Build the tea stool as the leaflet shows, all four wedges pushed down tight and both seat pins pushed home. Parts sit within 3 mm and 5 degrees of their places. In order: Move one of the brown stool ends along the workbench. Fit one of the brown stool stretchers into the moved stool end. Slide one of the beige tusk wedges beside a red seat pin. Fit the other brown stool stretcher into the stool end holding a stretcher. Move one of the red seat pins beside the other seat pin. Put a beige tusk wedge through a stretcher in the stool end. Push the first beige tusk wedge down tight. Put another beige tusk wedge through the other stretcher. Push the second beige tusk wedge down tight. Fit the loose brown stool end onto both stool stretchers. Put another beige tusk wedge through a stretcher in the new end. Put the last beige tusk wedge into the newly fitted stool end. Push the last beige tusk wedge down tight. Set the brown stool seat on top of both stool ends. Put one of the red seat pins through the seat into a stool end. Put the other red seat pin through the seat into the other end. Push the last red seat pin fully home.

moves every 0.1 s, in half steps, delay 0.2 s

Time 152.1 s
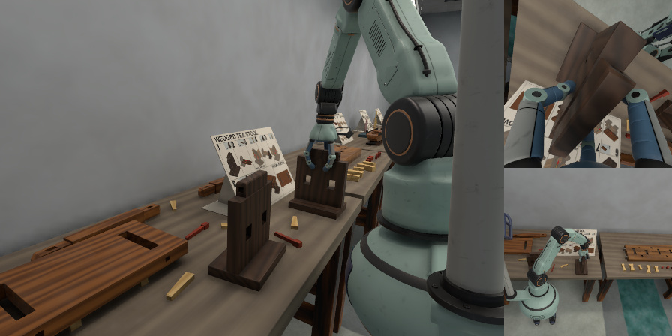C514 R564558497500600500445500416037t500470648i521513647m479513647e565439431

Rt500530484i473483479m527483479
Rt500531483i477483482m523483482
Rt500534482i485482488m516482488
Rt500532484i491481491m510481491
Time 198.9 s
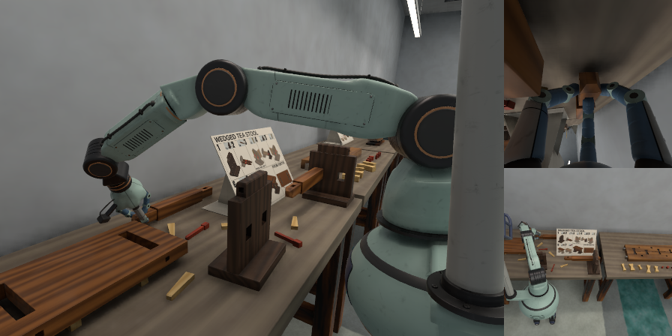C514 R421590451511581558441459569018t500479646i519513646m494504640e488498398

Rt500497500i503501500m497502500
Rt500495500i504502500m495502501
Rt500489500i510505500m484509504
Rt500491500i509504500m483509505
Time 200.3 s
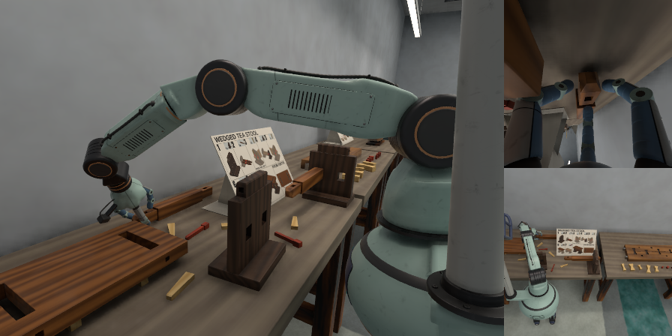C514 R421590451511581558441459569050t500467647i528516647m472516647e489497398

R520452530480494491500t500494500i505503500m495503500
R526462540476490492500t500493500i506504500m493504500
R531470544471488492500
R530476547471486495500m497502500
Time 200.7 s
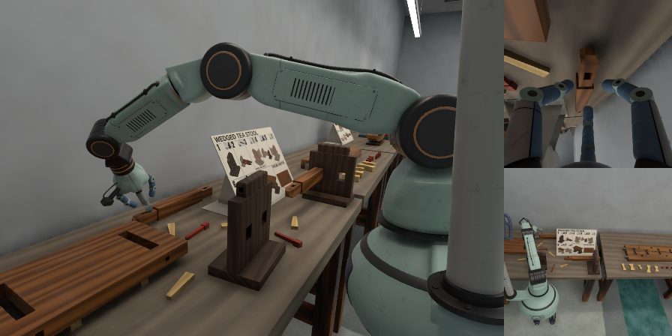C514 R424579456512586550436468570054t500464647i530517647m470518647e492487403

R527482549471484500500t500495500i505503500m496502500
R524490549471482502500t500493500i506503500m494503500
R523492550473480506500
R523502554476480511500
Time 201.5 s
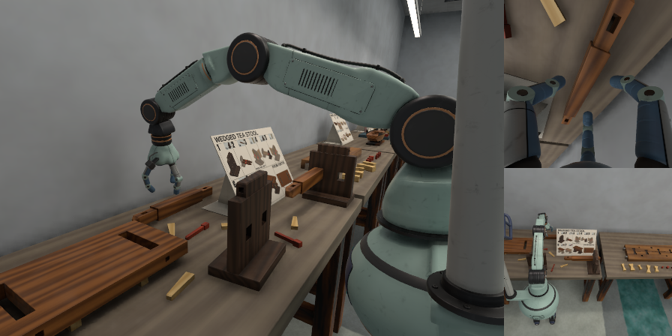C514 R435575478497599515418489557076t500454647i540523647m460523647e505482424

R511504531495492510500
R504500514499496506500
hold
hold
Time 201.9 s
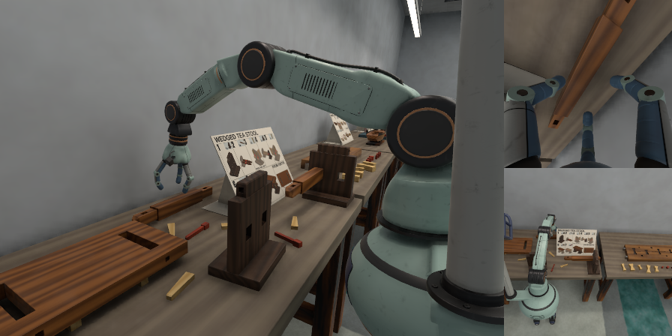C514 R437577487486599508415484550076t500454647i540523647m460523647e508483430

R501518502
R499536503
R499546503
R501546502500498500500
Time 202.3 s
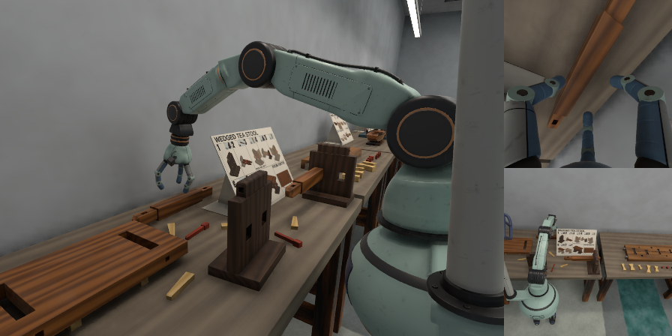C514 R438580487486599508415484550076t500454647i540523647m460523647e508486431

R501540502
R501532502
R500524500
R500520500
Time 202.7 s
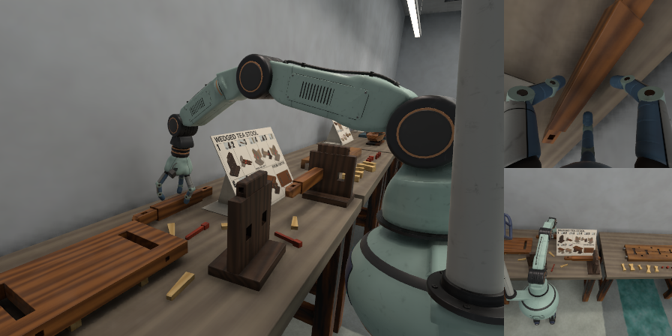C514 R438589488486599508414484549076t500454647i540523647m460523647e507492432

R500512500
hold
hold
Rt500506500i495497500m505497500
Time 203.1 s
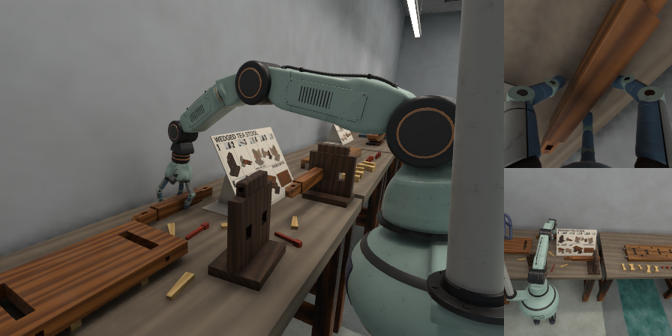C514 R438593488486599508414484549076t500454647i540523647m460523647e507493432

Rt500512500i489494500m511494500
Rt500512500
Rt500512500i489494500m511494500
Rt500502499i496498499m503498499
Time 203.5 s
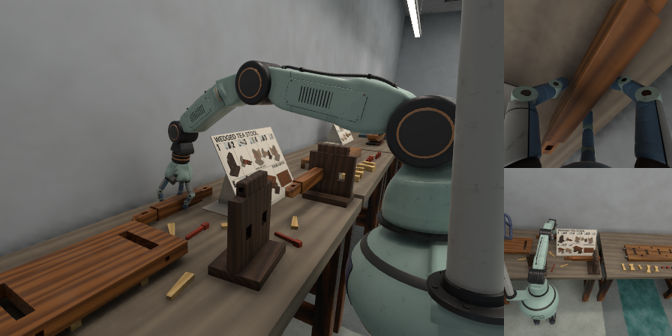C514 R438593488486599508414484549062t500461647i534519647m466520647e507493432

Rt500510496i487492494m513493494
Rt500521491i475485486m525485487
Rt500529487i468481479m532481480
Ri475482484m524483485
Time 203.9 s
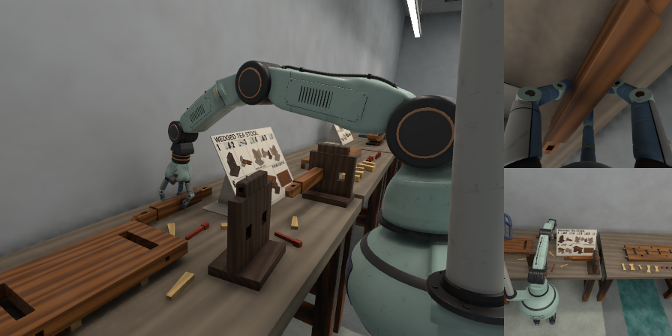C514 R438593488486599508414484549041t500466646i520515644m479515643e507493432

Rt500534485i484482489m516483489
R500496500i493482494m508483494
R500486500t500532486m507482494
R500470500t500531487i495481494m505482494
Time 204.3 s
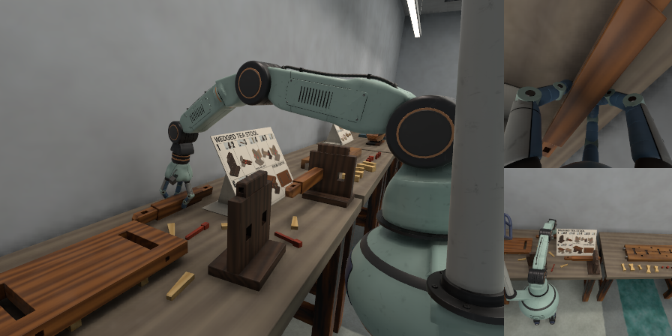C514 R438593488486599508414484549027t500466646i506514639m493514639e507493432

R500450500t500529488i498481495m503482495
R500436500t500528489i501482496m500483496
R500444500t500527490i503483497m498484497
R500460500t500526490i504484498m496485498
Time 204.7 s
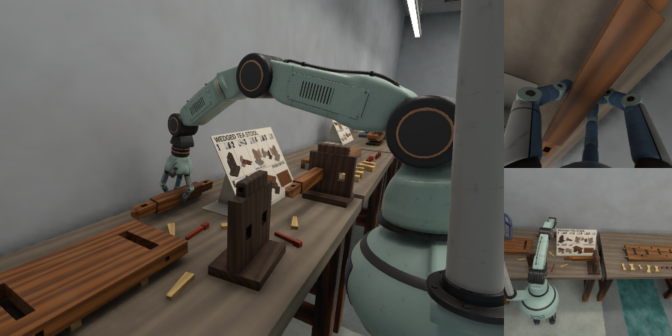C514 R438583488486599508414483549026t500465646i506513640m493513640e508487431

R500478500t500525491i506485499m494486499
Rt500525491i507485499m493486499
Ri508485500m492486500
Rt500524491i509486500m492486500
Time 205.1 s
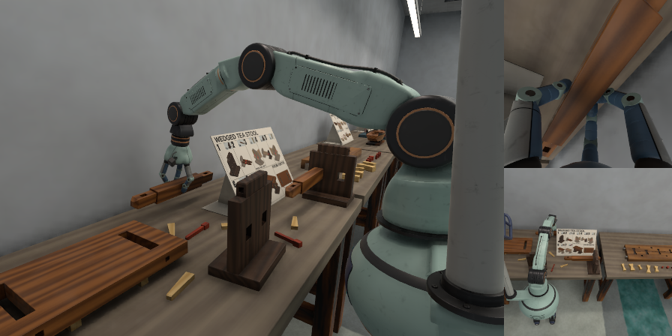C514 R437578488486599508414484549027t500464647i508512640m492512640e508484431

R500492500t500525491
R501470497i507485499
R503442493i505485498m495486498
R508412487
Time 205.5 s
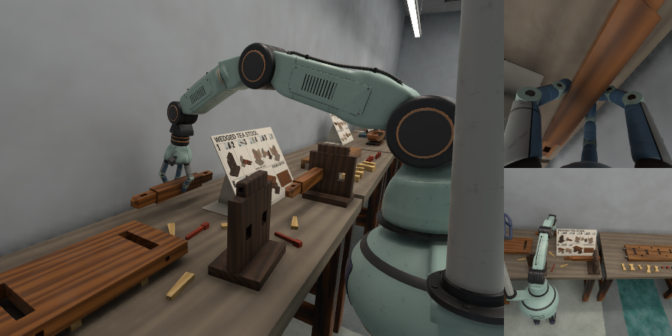C514 R437576488486599508414484549030t500464647i511512642m489512642e509483430

R512394485499500498500
R515388483
R517392482t500527490i503485497m496485498
R520390483
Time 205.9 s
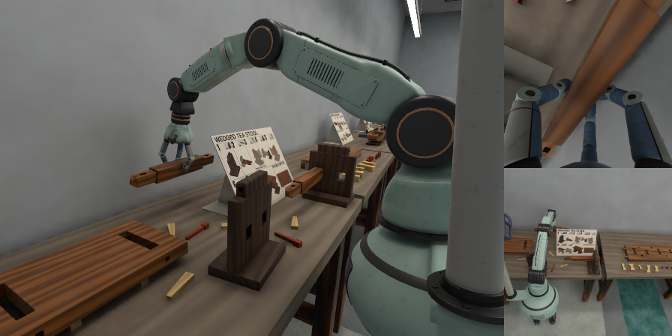C514 R439557485486599508414484549030t500464647i512511642m488512642e512472427

R523392480i503484497
R532392477499502498500m497485497
R545400473498502497500
R563420471497500495500
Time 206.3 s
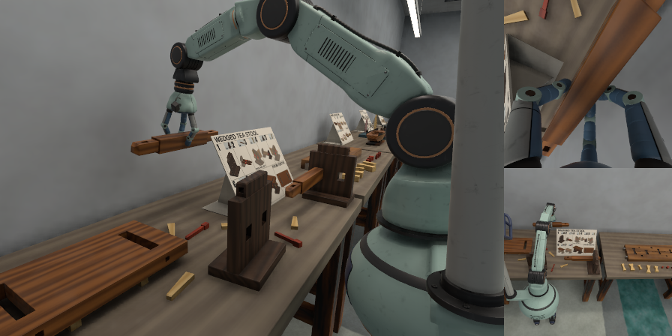C514 R445531480486599508415484549030t500464647i512511642m488511642e520454420

R580446469497500495500
R594484475497502495500
R602520484497502495500
R597544492497500495500
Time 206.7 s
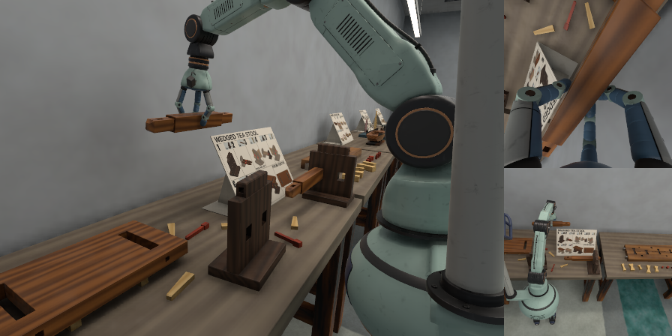C514 R462520474489599507415487550030t500464647i512511642m488511642e532440413

R590554496497500495500t500526491i491490493m509490494
R582566497497502495500
R573576498
R554580503500500496500
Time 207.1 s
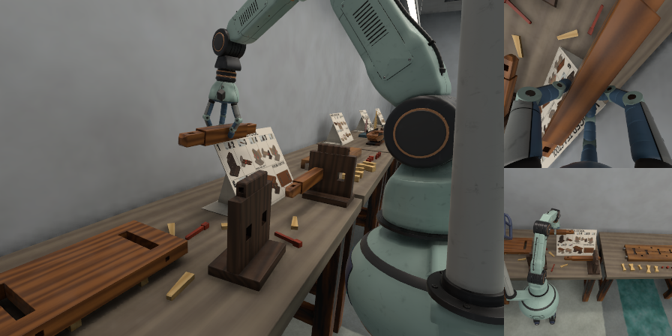C514 R482532472491600505415490551030t500465647i511513642m489513642e541434411

R541576504t500523492i494488495m506489495
R525556503t500522493i496489496m504489496
R519536500499502498500t500521493i497489496m503490496
R511516498t500520493i497490497
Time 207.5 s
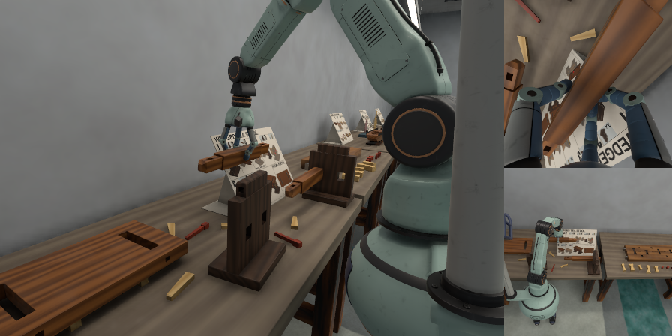C514 R492548473493600504414492551029t500465647i510513641m490513642e540436414

Ri498490497m502491497
Rm501491497
hold
Ri498490497
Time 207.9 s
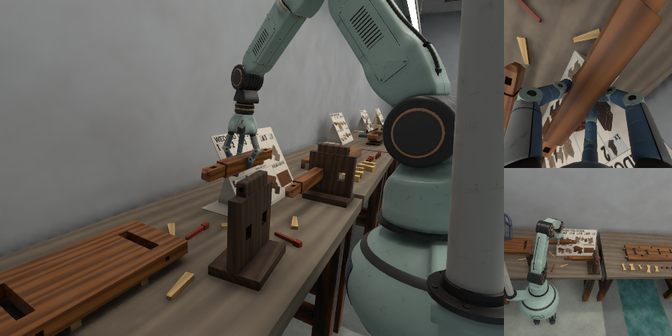C514 R493551473493600504415492552030t500465647i510513641m489513641e540437415

hold
Ri498489497m502490497 B498498500
B493493500
B486486500
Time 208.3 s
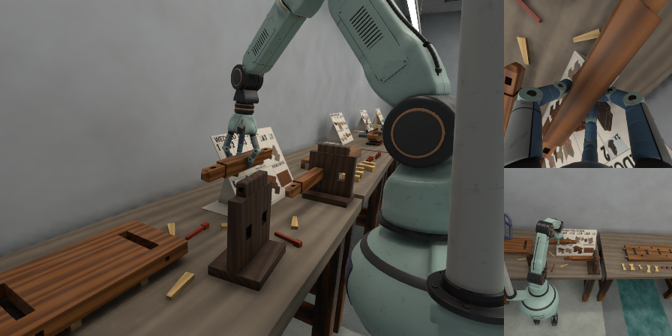C514 R493551473493600504415492552030t500465647i510513641m489513641e541437415

B480479500
B474473500
B471469500
B470468500
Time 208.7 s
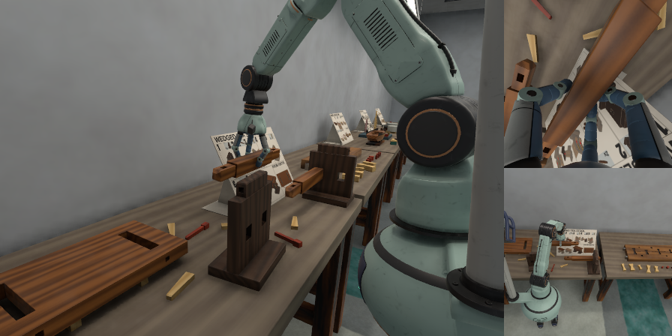C514 R505551476494600504415492552030t500465647i510513641m489513641e552437418

B471469500
B473473500
B478478500
B484484500
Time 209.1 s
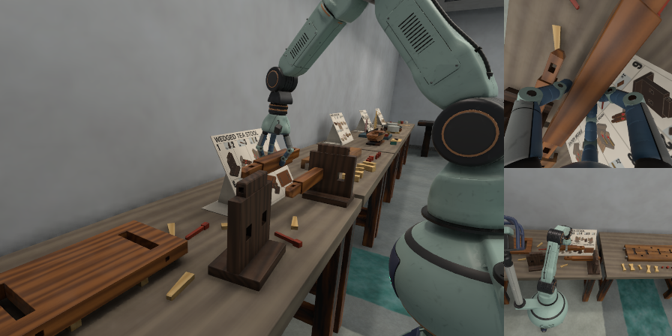C514 R523551481493600504415492552030t500465647i510513641m489513641e570437423

B492491500
hold
hold
hold
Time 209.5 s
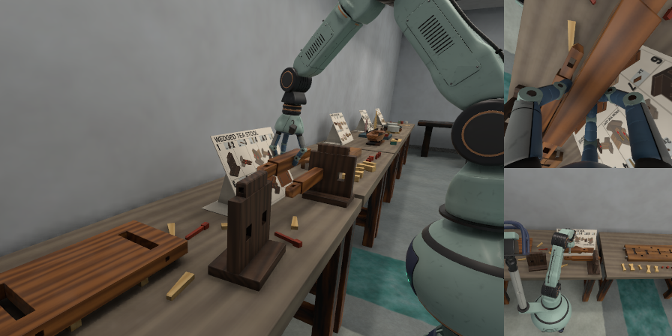C514 R530551482493600504415492552030t500465647i510513641m489513641e577437424

hold
hold
hold
hold
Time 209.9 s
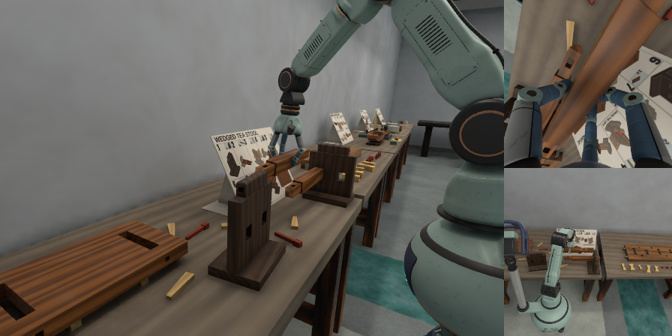C514 R529551482493600504415492552030t500465647i510513641m489513641e576437424

R524510496499500498500
R552524495498500497500
R572536489497502495500i498488497m501489498
R583542484497502495500
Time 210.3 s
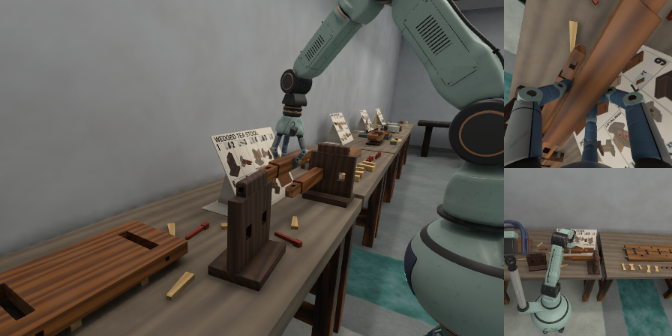C514 R534554481494600503415494552030t500465647i510513641m489513641e578436425

R588544478497502495500
R590542477495502496500
R574544485495502496500
R550544496
